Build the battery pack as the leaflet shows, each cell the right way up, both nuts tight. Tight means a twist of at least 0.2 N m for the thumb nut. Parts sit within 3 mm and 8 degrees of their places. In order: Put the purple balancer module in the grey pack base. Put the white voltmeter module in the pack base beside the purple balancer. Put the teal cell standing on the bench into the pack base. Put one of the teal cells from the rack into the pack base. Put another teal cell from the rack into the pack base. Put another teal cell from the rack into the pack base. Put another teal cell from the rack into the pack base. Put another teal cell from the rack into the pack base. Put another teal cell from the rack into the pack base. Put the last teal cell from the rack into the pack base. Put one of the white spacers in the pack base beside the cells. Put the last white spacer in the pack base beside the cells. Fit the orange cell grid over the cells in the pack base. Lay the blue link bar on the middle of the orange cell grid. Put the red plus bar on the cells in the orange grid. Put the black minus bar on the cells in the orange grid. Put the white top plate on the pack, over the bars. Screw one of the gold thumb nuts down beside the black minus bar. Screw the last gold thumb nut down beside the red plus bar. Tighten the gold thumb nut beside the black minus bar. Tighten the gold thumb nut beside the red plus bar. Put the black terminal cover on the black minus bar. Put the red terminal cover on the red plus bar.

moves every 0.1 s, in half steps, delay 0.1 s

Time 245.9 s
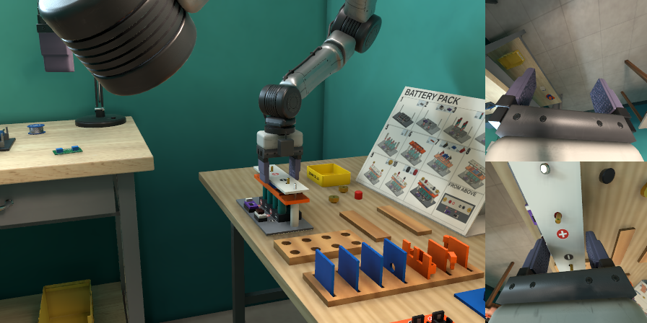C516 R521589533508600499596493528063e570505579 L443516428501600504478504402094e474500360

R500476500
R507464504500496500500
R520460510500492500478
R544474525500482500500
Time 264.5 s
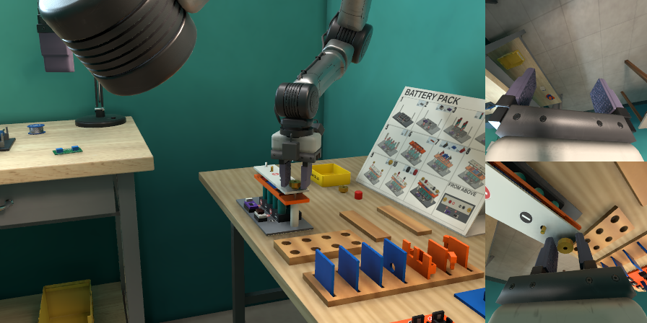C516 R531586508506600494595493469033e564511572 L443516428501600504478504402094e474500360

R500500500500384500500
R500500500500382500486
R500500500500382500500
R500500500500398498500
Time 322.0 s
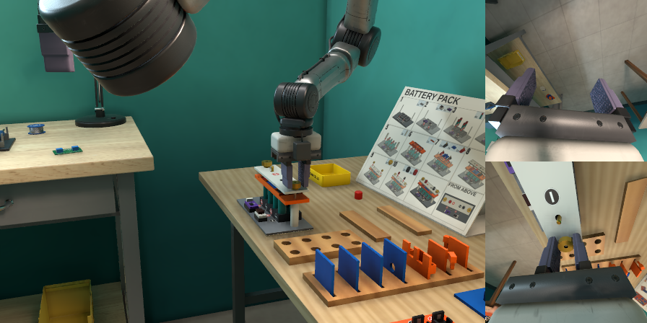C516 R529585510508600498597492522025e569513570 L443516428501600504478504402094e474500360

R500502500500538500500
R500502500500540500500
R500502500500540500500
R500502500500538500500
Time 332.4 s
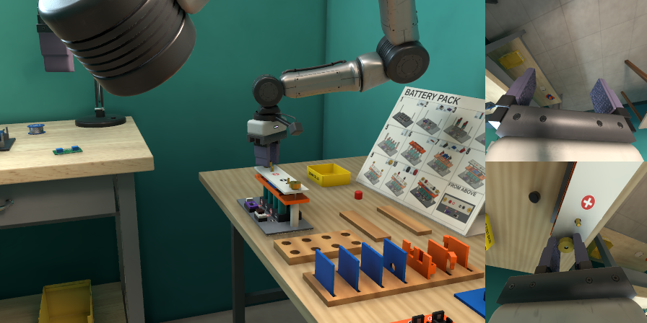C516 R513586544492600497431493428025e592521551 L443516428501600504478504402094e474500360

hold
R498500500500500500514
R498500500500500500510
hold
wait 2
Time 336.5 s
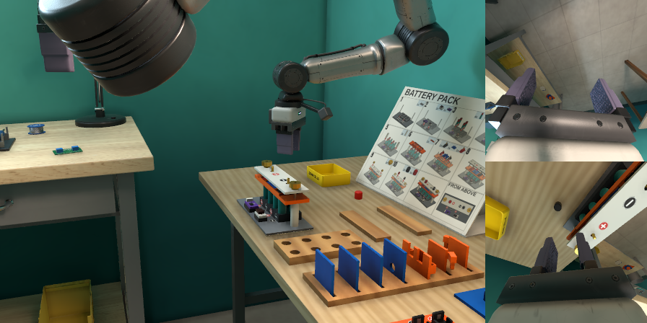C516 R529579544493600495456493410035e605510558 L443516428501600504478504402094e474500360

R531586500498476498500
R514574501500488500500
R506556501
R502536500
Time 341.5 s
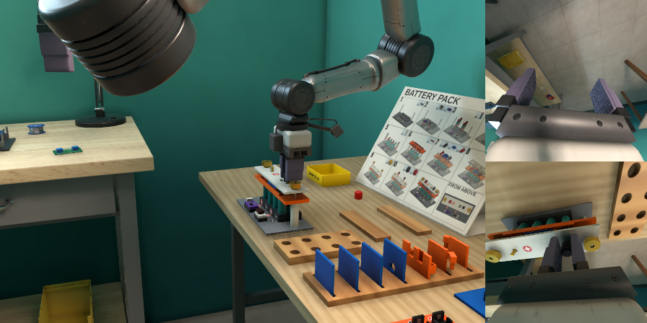C516 R530585514499600492527493404019e595518553 L443516428501600504478504402094e474500360

R498508502
R498504502500500500500
hold
hold
R498504502500500500514
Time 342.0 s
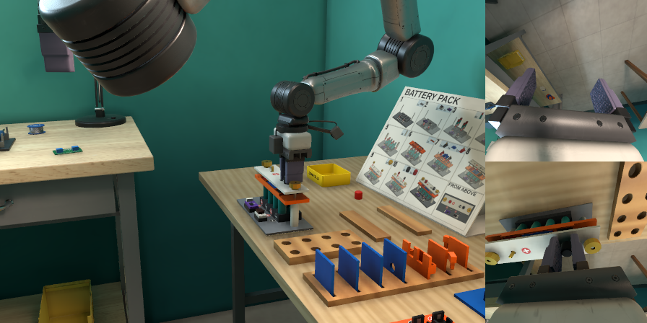C516 R530586514499600492528492404019e594519553 L443516428501600504478504402094e474500360

R498502502500500500507
hold
hold
hold
hold
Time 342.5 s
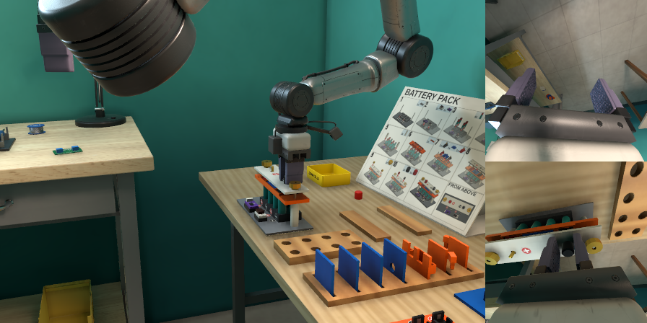C516 R529586514499600492528492404026e594519553 L443516428501600504478504402094e474500360

hold
R500488500
R502476500
R507462504500498500500
R515458509500492500509
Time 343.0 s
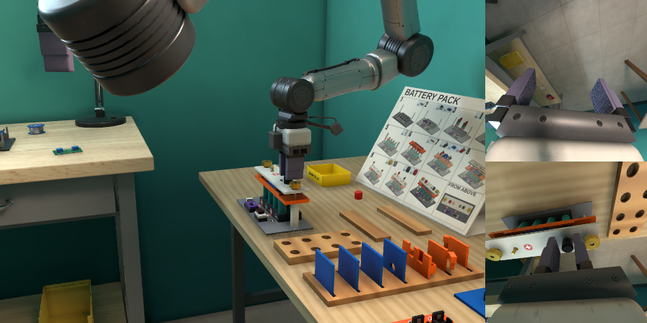C516 R529583514499600492528492404026e595518554 L443516428501600504478504402094e474500360

R531472527500480500500
R548490544500470500500
R564508556500460500500
R572520559500456500500
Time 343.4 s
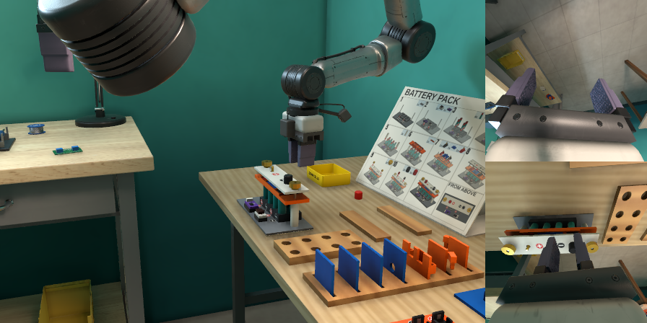C516 R538578521500600492543493410032e598511563 L443516428501600504478504403094e474500360

R574528561500454500500
R575530562500454500500
R577528562500452500500
R575528562500452500500
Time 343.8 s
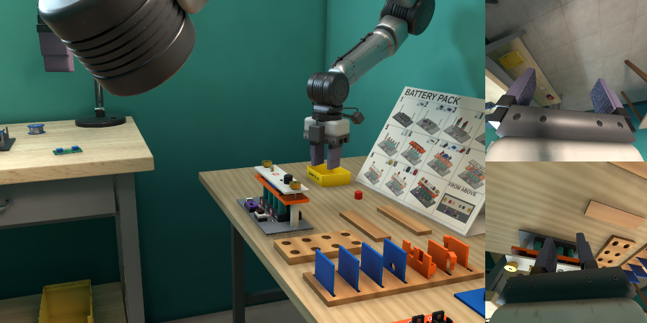C516 R552583534503600492568493427035e602495577 L443516428501600504478504402094e474500360

R574534559500454500500
R574538557500456500500
R571542555500458500500
R562542549500462500500
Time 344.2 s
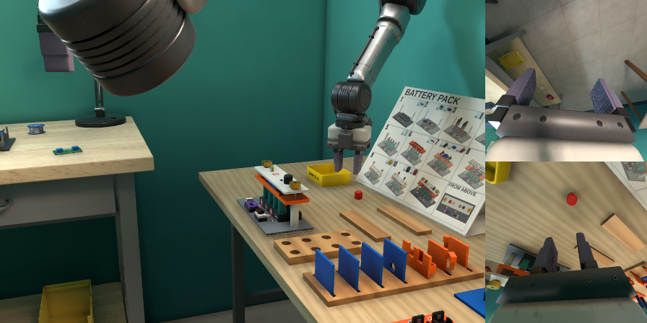C516 R570591551505600494590493458035e602483585 L443516428501600504478504402094e474500360

R542542535500474500500
R525540519500484498500
R509532508
R502520502500498500500
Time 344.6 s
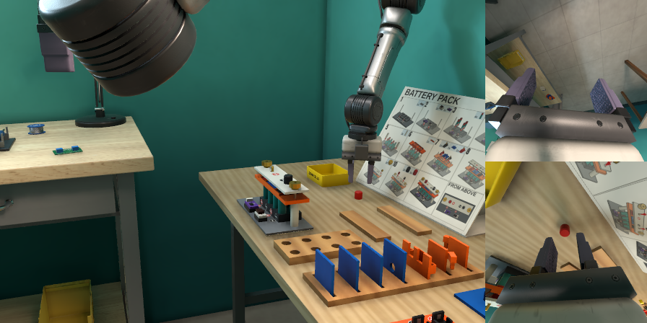C516 R577600558507600495597492475035e602483585 L443516428501600504478504402094e474500360

R500510500
R500506500
hold
hold
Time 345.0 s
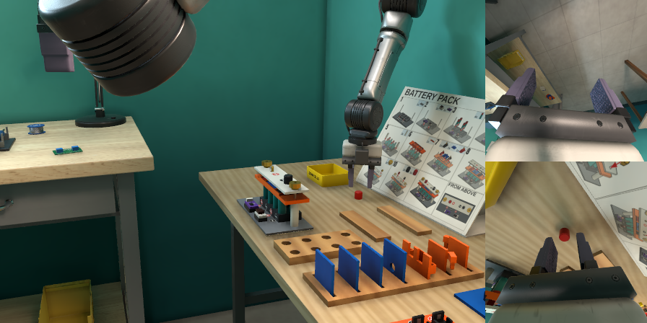C516 R577602558506600495597492475035e602485584 L443516428501600504478504402094e474500360

R500500500
hold
R500502500
R498512502
R496524501
R496528499
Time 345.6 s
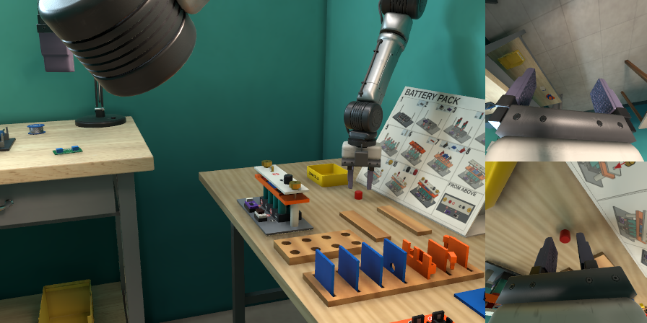C516 R577604559506600495597492475035e601486583 L443516428501600504478504402094e474500360

R498528498500500500474
R500520500
R500512500
hold
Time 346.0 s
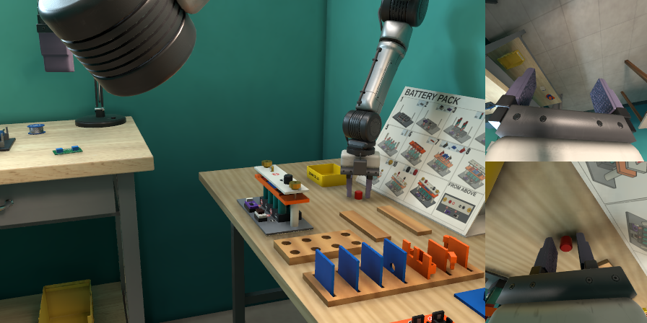C516 R577609558506600494597492475035e601491581 L443516428501600504478504402094e474500360

hold
hold
hold
hold
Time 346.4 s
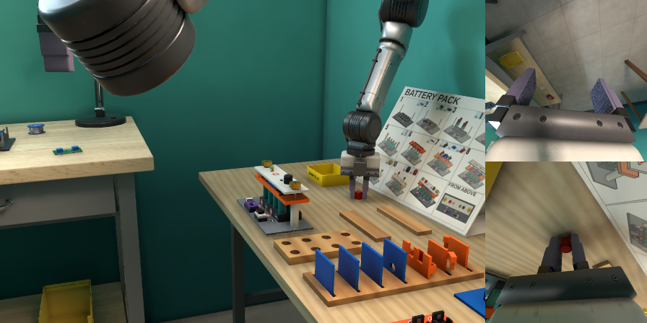C516 R577610558506600495597492475019e601491580 L443516428501600504478504402094e474500360

hold
R500486500
R496470499
R478450496
R454434487
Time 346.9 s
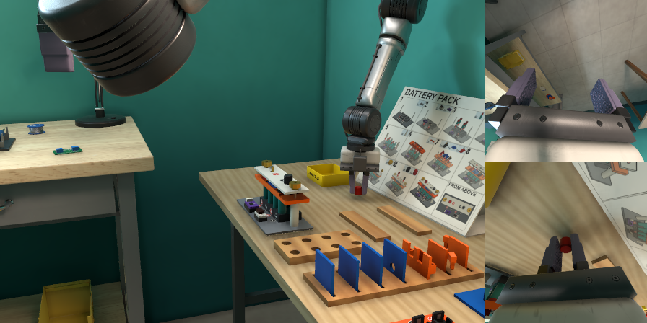C516 R576605558507600495597492475019e601489582 L443516428501600504478504402094e474500360

R421426476
R398428468
R389434464
R387440465
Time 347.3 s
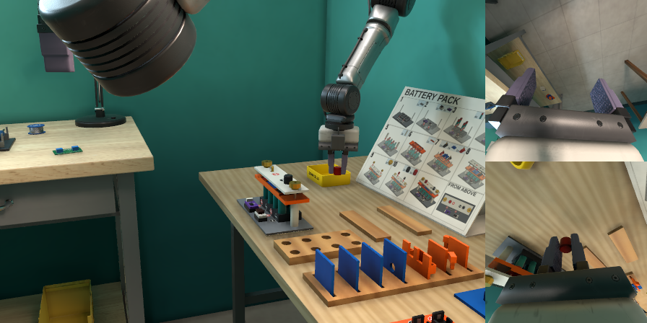C516 R562592554506600495597493475019e596484587 L443516428501600504478504402094e474500360

R386444467
R384448467e458546486
R388458468
R398470470
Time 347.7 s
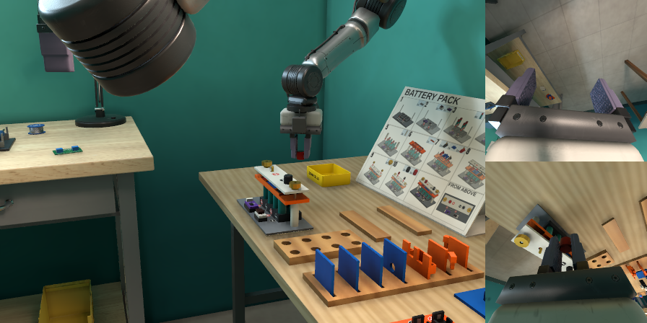C516 R538579547506600495597492475019e588490587 L443516428501600504478504402094e474500360

R424492481
R453512491
R480520498
R492518500
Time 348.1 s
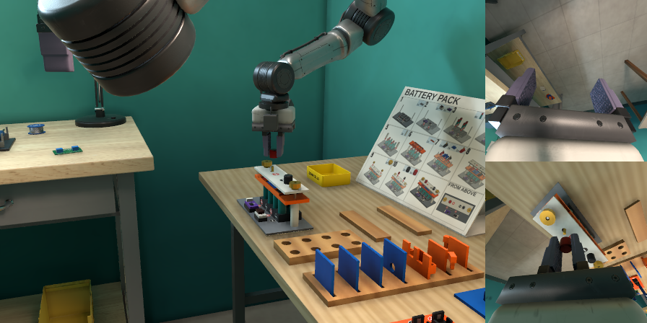C516 R521577543507600495597492475019e579500582 L443516428501600504478504402094e474500360

R500514502
R502510500
hold
hold
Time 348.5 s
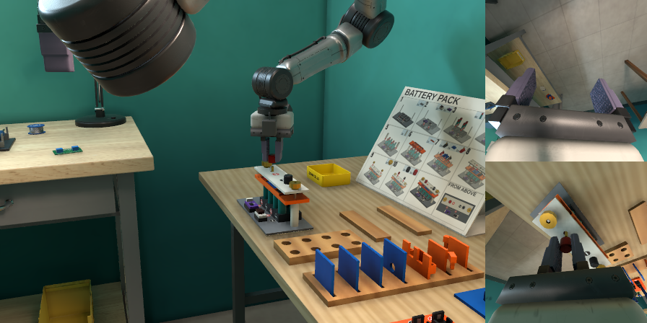C516 R520580543506600495597492475019e578501581 L443516428501600504478504402094e474500360

hold
R500502500
R500508500
R498512500
R498512500
R500512500
